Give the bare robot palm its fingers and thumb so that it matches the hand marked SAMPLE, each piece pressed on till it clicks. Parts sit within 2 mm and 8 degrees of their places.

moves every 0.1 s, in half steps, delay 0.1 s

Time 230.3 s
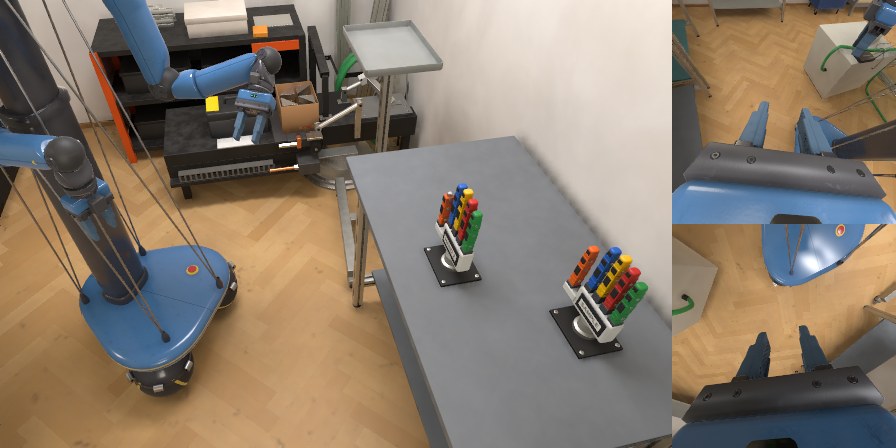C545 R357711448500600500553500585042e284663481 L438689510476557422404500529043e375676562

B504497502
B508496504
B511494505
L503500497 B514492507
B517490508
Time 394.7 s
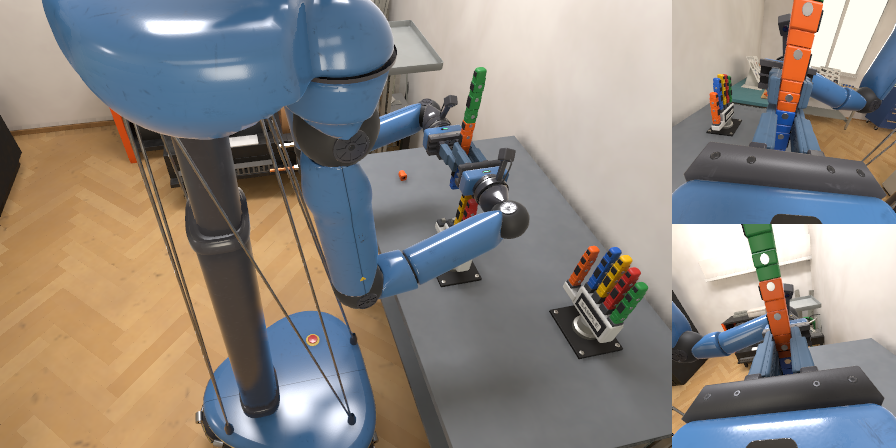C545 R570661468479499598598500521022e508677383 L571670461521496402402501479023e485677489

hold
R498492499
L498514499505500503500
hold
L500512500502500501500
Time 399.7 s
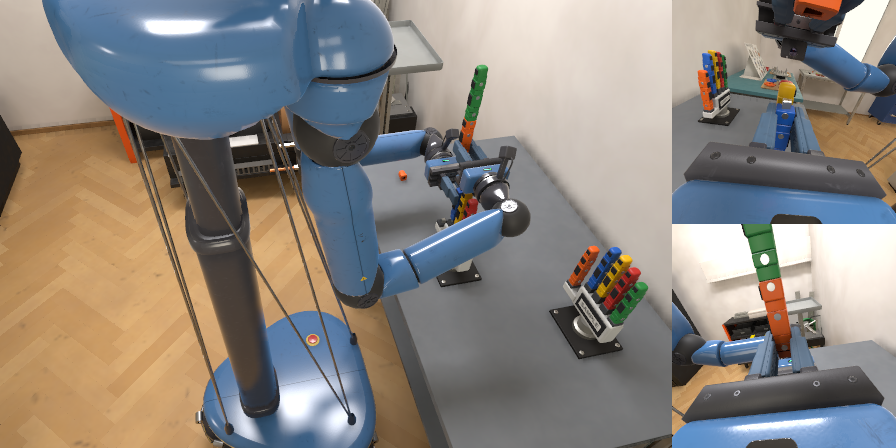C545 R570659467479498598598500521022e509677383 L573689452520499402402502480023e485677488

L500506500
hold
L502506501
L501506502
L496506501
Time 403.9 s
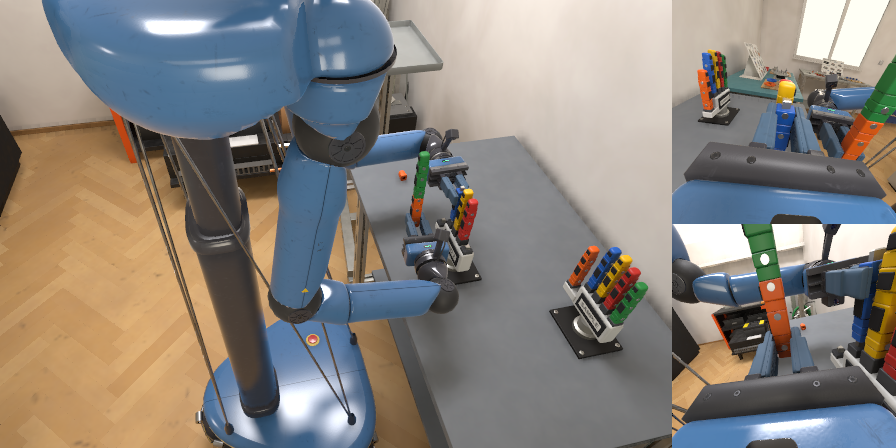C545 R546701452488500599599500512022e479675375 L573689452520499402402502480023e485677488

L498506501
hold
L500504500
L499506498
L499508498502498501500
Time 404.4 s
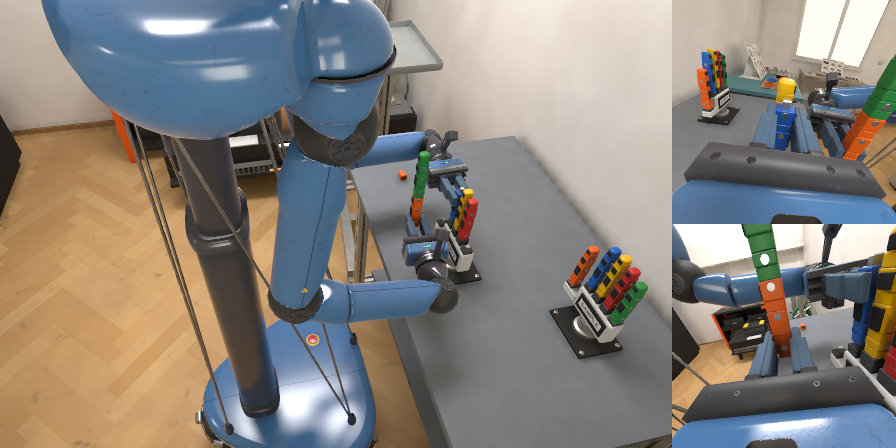C545 R546701452488500599599500512022e479675375 L573689452520499402402502480023e485677488

hold
L500508500501500502500
hold
hold
L500500500
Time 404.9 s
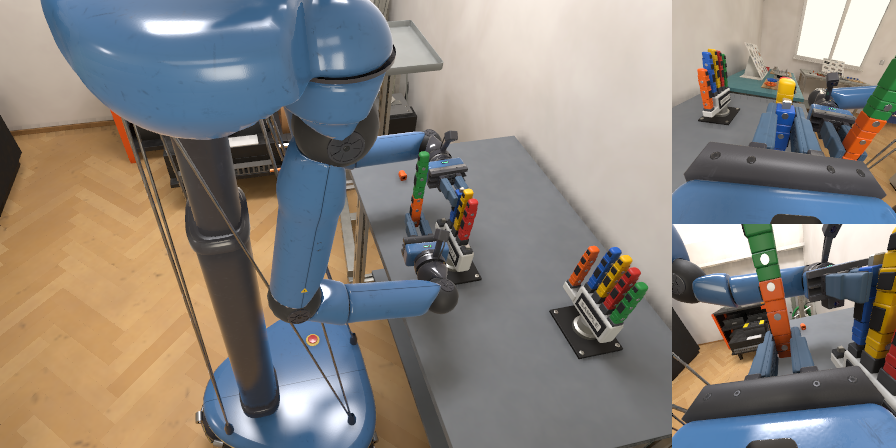C545 R546701452488500599599500512022e479675375 L573689452521499402402502479023e485677488

L498496501
hold
L500502500
hold
L502500501
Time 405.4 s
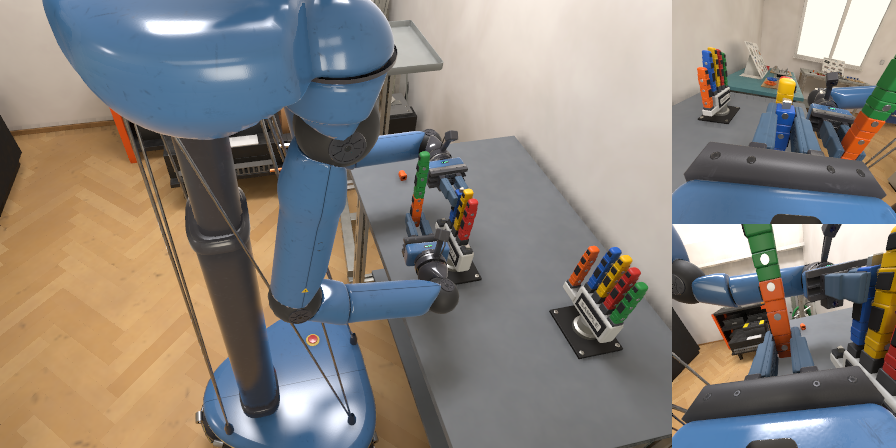C545 R546701452488500599599500512022e479675375 L573689452521499402402501479023e485677488

L501500502
L496500501
L496500499
L498500494
L501500496
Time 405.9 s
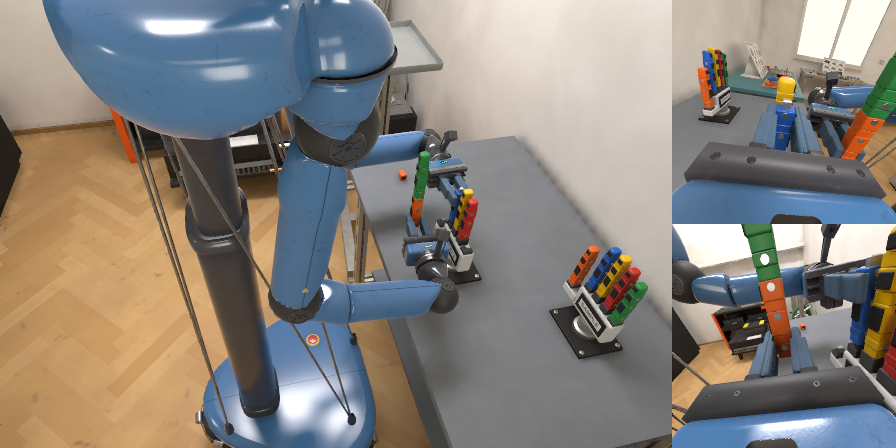C545 R546701452488500599599500512022e479675375 L573689452521499402402502479023e484677488

L502500499
L501502502
L500504500
hold
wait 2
L501502498500498500500
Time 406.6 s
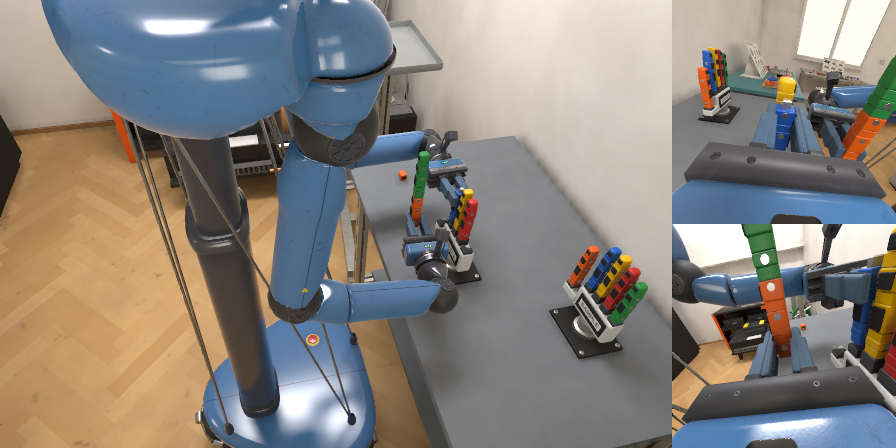C545 R546701452488500599599500512022e479675375 L573690452521499402402502479023e485677488

L501502498500496500500
L500502500500502500500
L496502501500506500500
L498502499499500502500
L499502496499496502500
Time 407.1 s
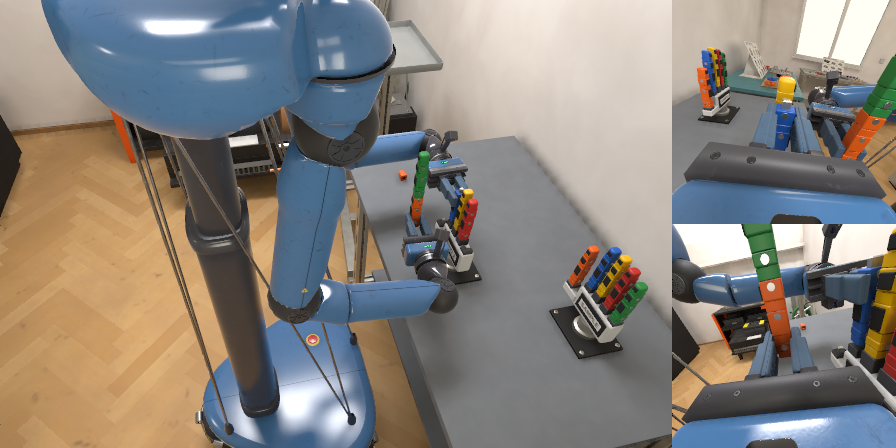C545 R546701452488500599599500512022e479675375 L573690452520499402402502480023e485677488

L499504498500500500500
L500504500500504500500
L499504498501500502500
L498504499501496502500
L498504499
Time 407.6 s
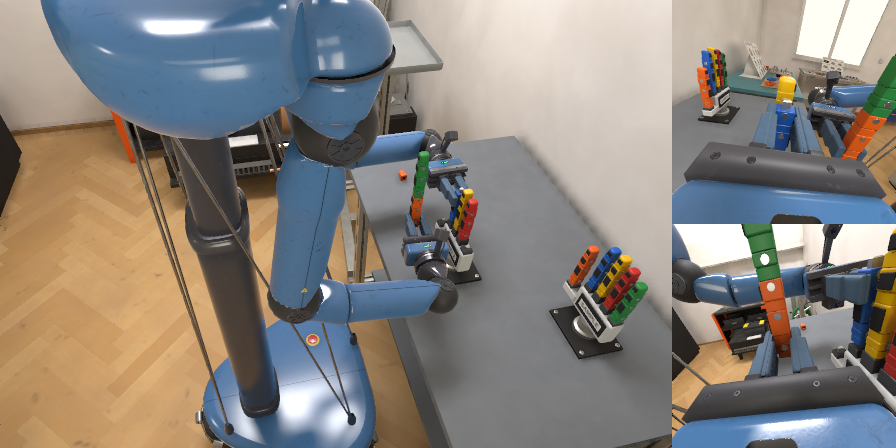C545 R546701452488500599599500512022e479675375 L573690452521500402402502479023e484677488

L499506498499502502500
hold
hold
hold
hold
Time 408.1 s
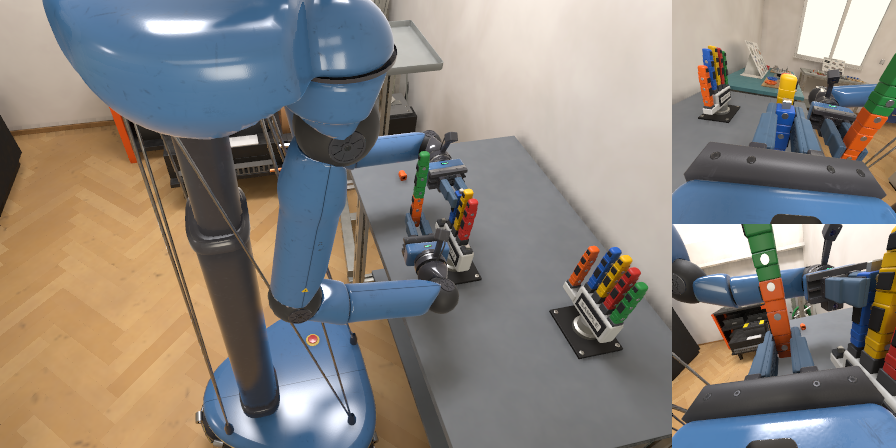C545 R546701452488500599599500512022e479675375 L573691452521499402402501479023e485677488

L499506498
L499512498
L500512500
L499512498
L499514498
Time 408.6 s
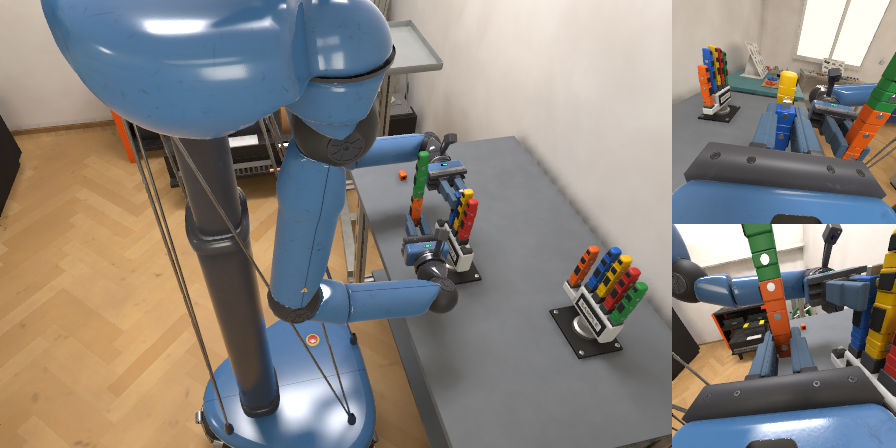C545 R545701452488500599599499512022e479675375 L573691452521498402402502479023e486677488

hold
hold
hold
hold
L499504498
L499498498
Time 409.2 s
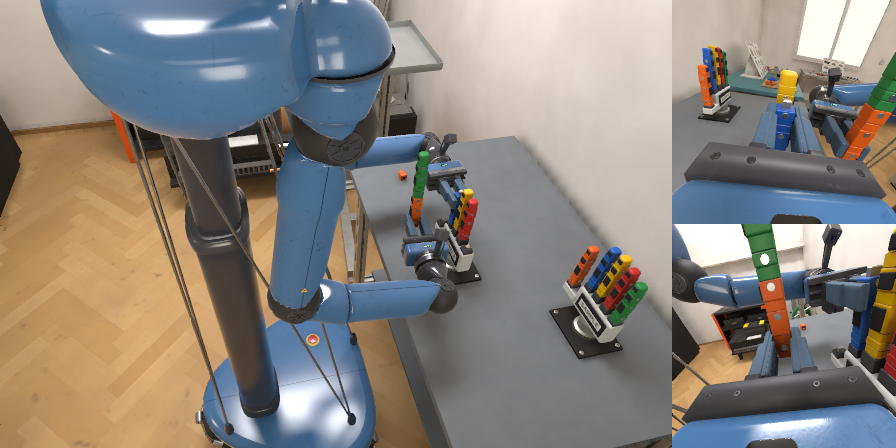C545 R545701452488500599599499512022e479675375 L573692452521499402402502479023e485677488

L499496498
L499494498
hold
hold
hold
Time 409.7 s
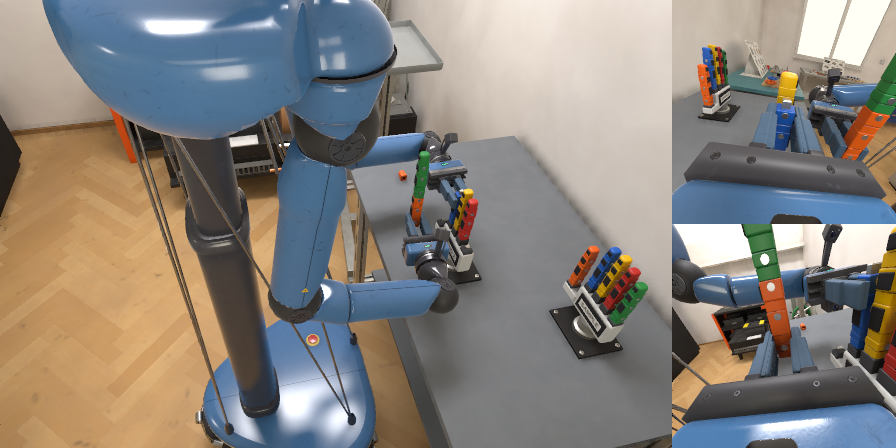C545 R546701452488500599599500512022e479675375 L573691452521499402402502479023e485677488

hold
L500492500500500500500
L500484500
L499482498
L499486498
L500490500
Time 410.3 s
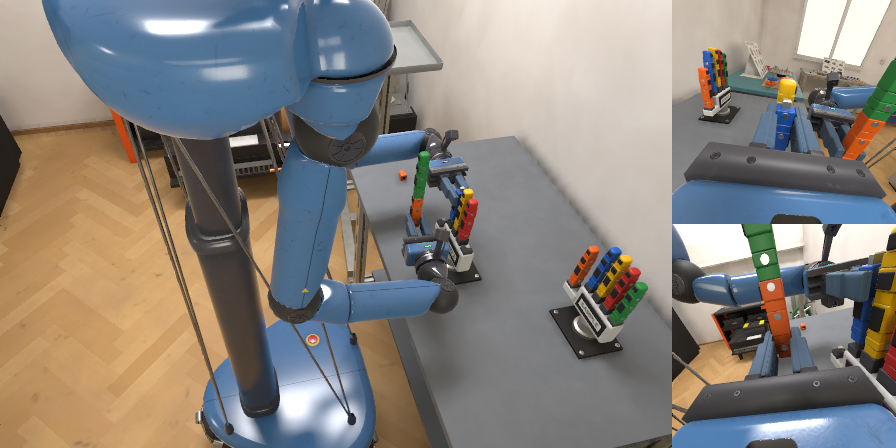C545 R546701452488500599599500512022e479675375 L573688452521500402402501479023e485677488

hold
L501504502
L500510500
L500510500500498500500
L500506500500496500500
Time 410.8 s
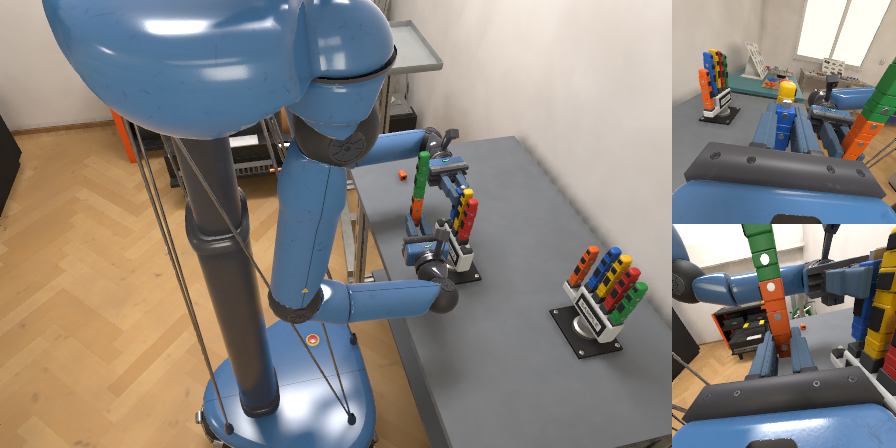C545 R546701452488500599599500512022e479675375 L573689452521499402402501479023e485677488

L498504501500502500500
L497502503500506500500
L500500500500500500500
L501502496500494500500
L499502498500500500500
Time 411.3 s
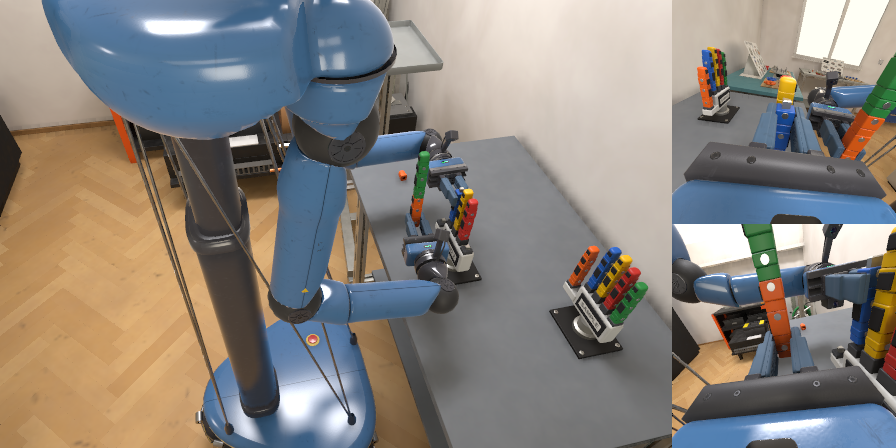C545 R546701452488500599599500512022e479675375 L573690452521499402402501479023e484677488

L500502500500506500500
L500500500500502500500
L498500501500494500500
L498502499500498500500
L499502498500506500500
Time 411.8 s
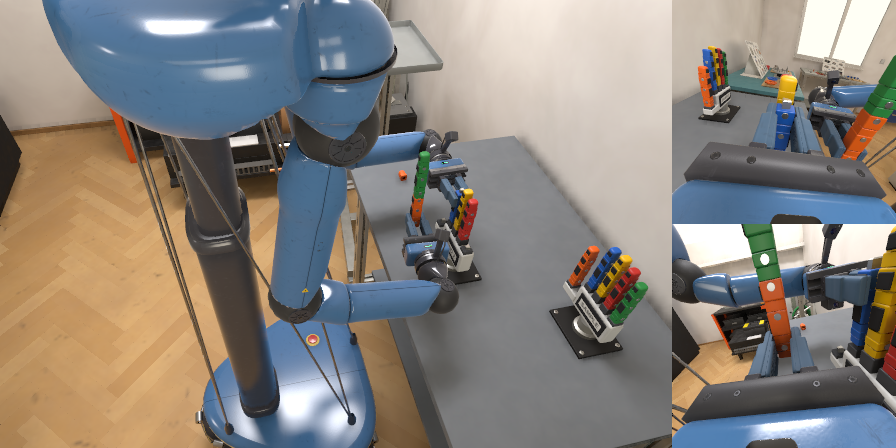C545 R546701452488500599599500512022e479675375 L573690452522500402402502478023e484677488

L499502498500504500500
L500502500500498500500
hold
hold
hold
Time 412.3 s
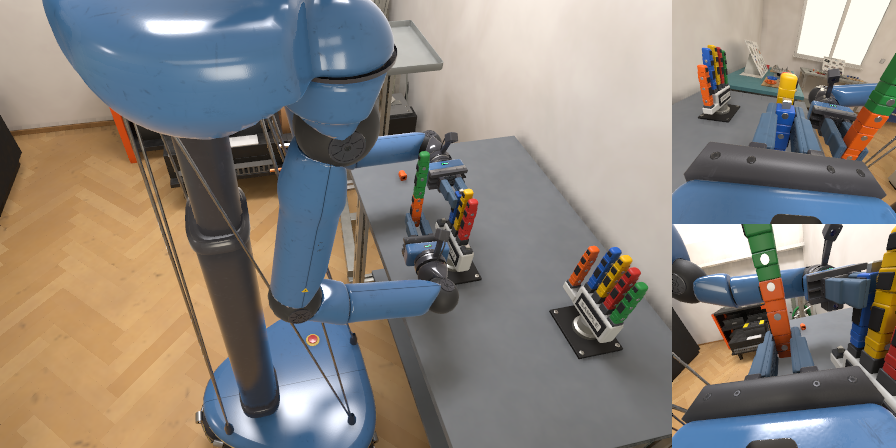C545 R546701452488500599599500512022e479675375 L573691452521500402402502479023e485677488

L500506500
L500514500
L500512500
L499516498
hold
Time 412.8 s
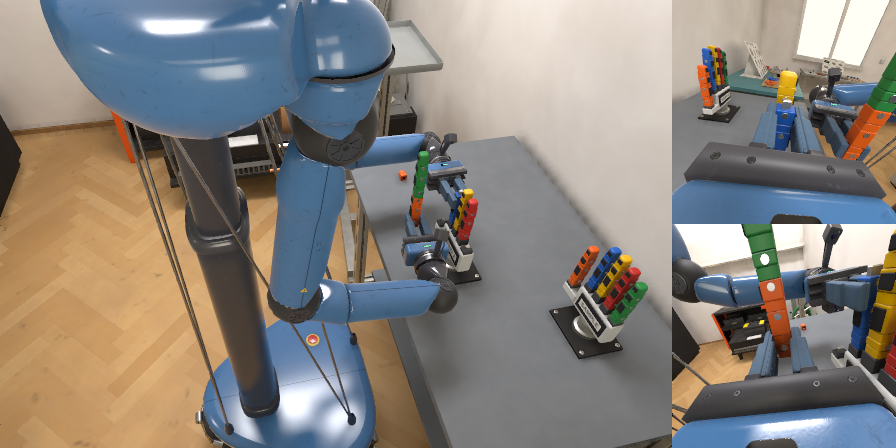C545 R545701452488500599599499512022e479675375 L573692452521498402402502479023e486677488

hold
hold
hold
L499506498
L499500498
L499496498
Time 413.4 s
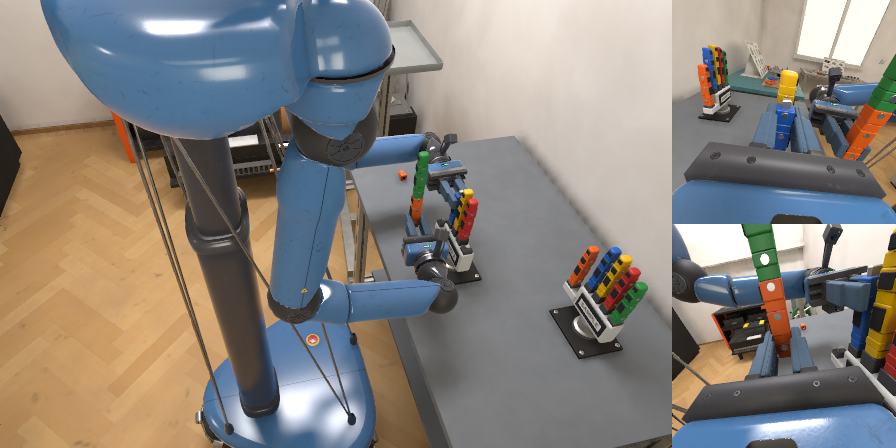C545 R546701452488500599599500512022e479676375 L573692452521499402402502479023e485677488

L499494498
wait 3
L499496498
L499498498500500500521
hold
hold
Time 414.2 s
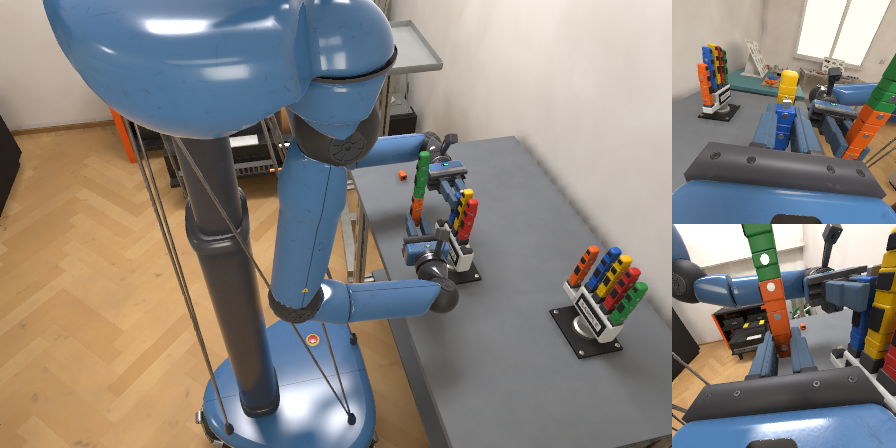C545 R546701452488500599599500512022e479675375 L573692452521499402402501479024e485677488

hold
hold
hold
L499502502
R502498501500498500500 L497502511
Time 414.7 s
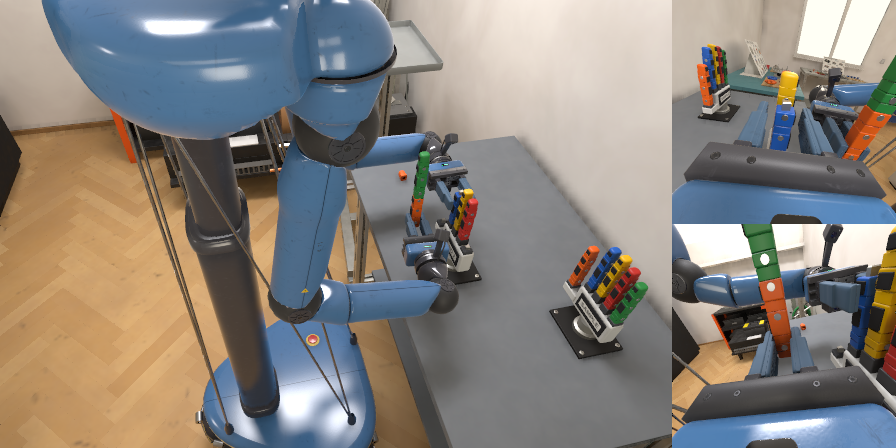C545 R546701452488500599599500512022e479675375 L573692452521500402402501479044e485677488

R505498503501496502500 L495500520
R507500504502494501500 L490498532
R510500506502492499500 L485498543
R510500506502492499500 L475498548
R510500506502492501500 L464496545
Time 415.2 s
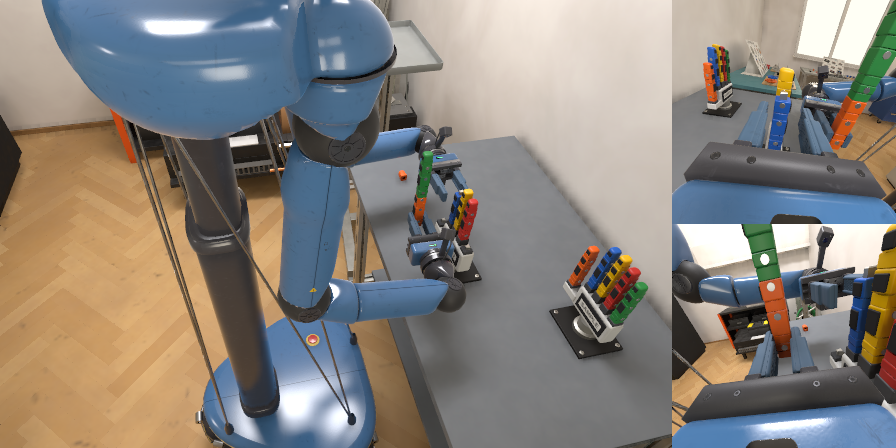C545 R548701453482498598598500518022e485676376 L569691462521500402402501479044e484677489

R507500504502494501500 L455494533
R505498503502496499500 L447492520
L443490503501500502500
L443490486
R499500498 L451492470
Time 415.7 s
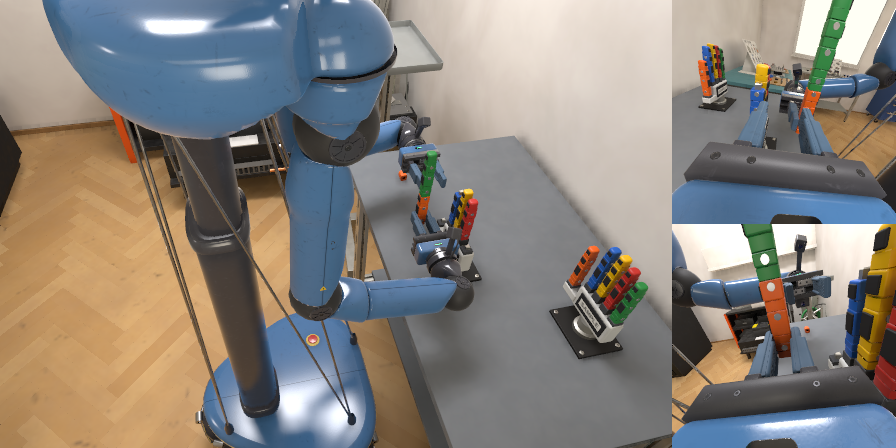C545 R549701454479497598598500521022e488677377 L555689466521500402402501479044e473677484

L464492456
L480494449
L493496448
L498498455
L501500465
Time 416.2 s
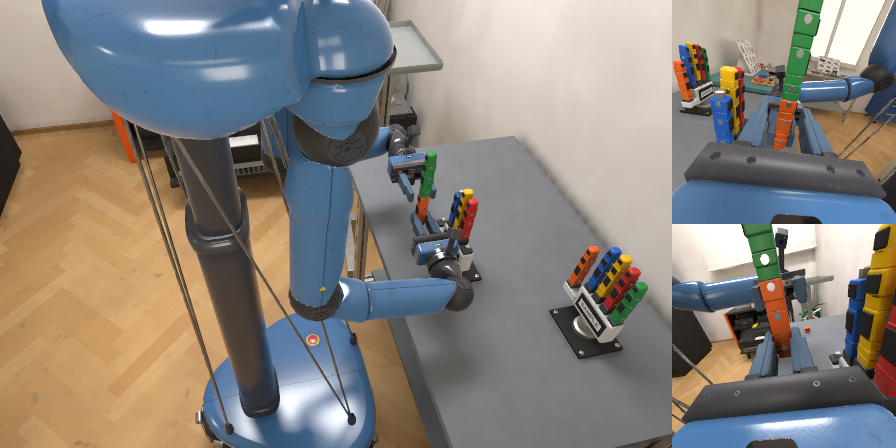C545 R549701453479497598598500521022e488677377 L550688452521500402402501479044e464677480

L504500476
L502498485500500500490
L502498491
L502500493
hold
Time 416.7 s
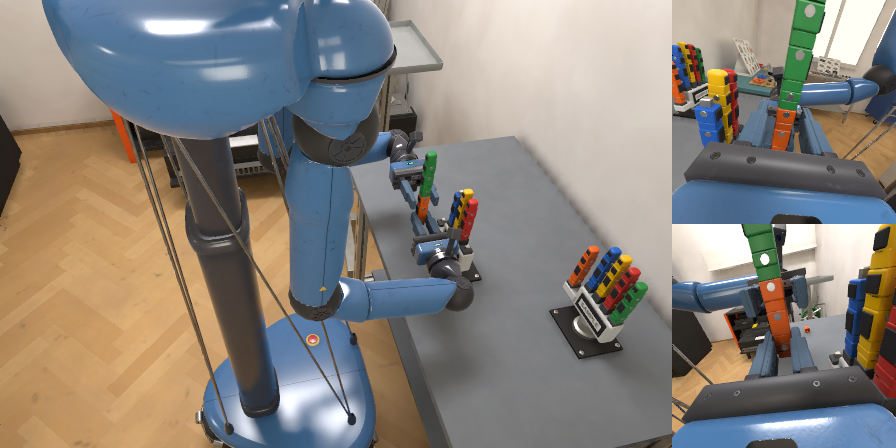C545 R549701454479497598598500521022e488677377 L551688448521500402402501479037e463677481

hold
L500500500500500500466
hold
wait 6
R498500501500500500520
hold
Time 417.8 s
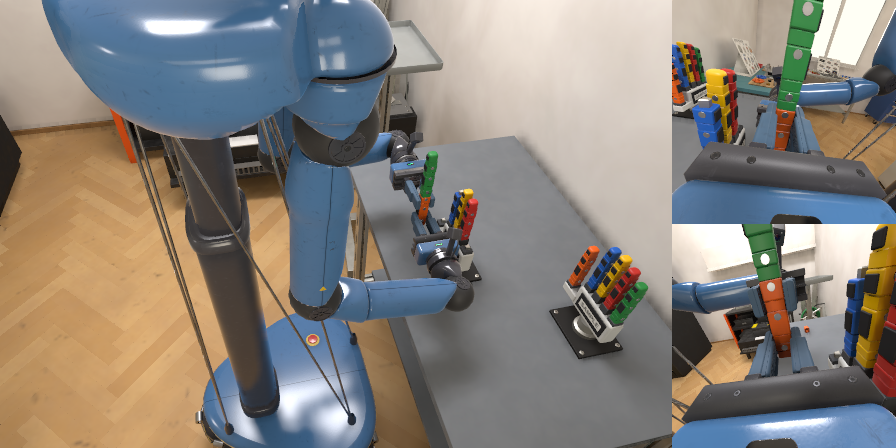C545 R549701454479497598598501521022e488677377 L550688448521500402402500479023e463677481

hold
hold
hold
hold
R501498496
R503498487
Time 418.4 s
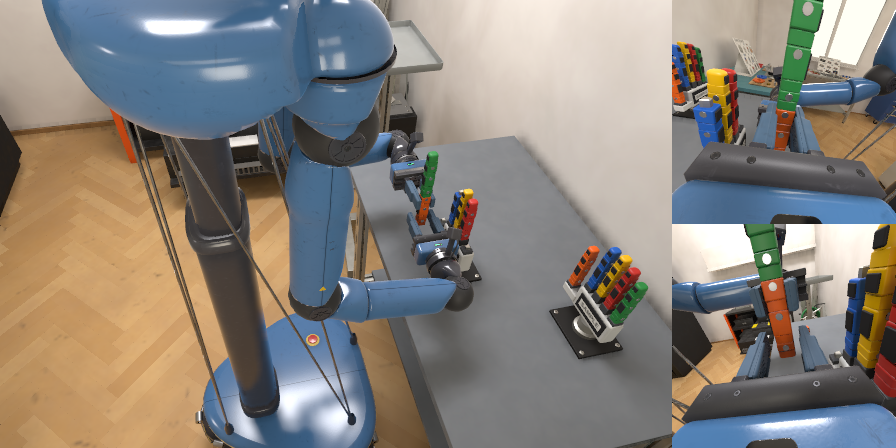C545 R549701453479497598598500521042e488677377 L551688448521500402402501479023e463677481

R504498476
R507494463
R509486456
R511478456
R508466461498498499500
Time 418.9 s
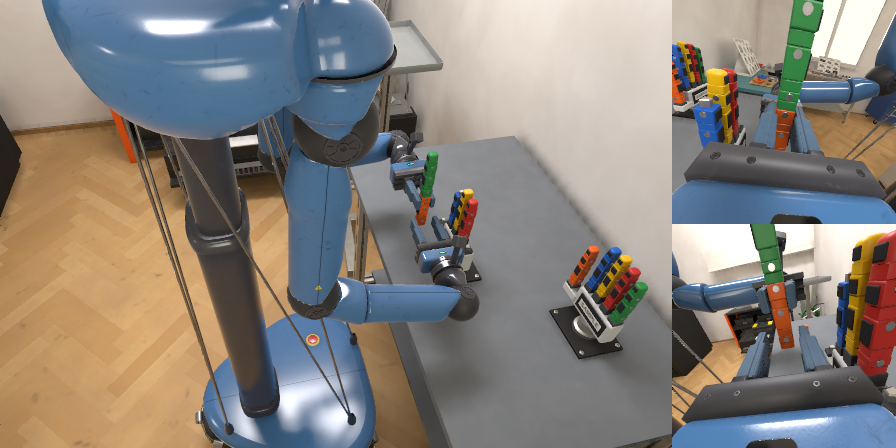C545 R551699444479497598598500521042e487677378 L551688448521500402402501479023e463677481

R505454472
R502448485498500501500
R501446498498500501500
R497448511498500501500
R494452524498500499500
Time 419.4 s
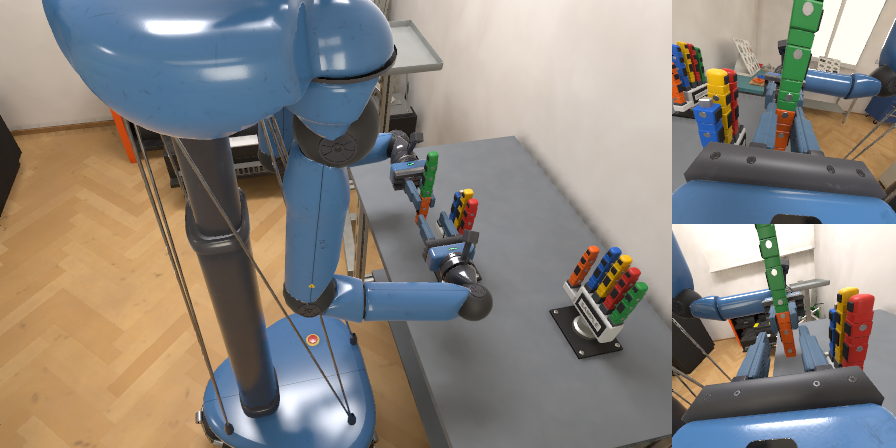C545 R552686440479500598598500521042e485677379 L551688448521500402402501479023e463677481

R493462535
R492474541500500500500
R492484541
R493494535
R493498527
